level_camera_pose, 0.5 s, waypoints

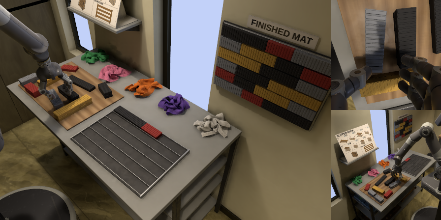R -536 855 1094, 10 99 7, 80 -12 59, 55, tips 0 -41 176, 30 38 178, 0 38 178, -30 38 178. Base. Camera 955, 0 66 75, 100 -1 0
R366714523510599507580488559055t500500500i500500500m500500500r500500500 B500500500

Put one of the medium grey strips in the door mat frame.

R355715528507600505582491557055m500500501
